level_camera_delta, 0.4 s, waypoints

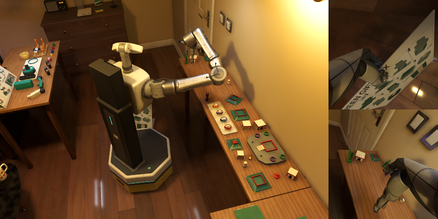R 161 1030 1664, 0 100 0, 66 0 75, 104, tips 9 -10 133, 25 112 135, 7 113 135, -11 113 131. L -475 1757 1967, -17 86 -47, -30 -50 -81, 0, tips 17 -44 133, 26 -58 135, 8 -55 135, -11 -52 129. Base. Camera 1995, -5 68 73, 100 8 0

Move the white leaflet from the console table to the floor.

R500500499500500500500 L501507503500500500500t495465481i496515494m498510494r500504498
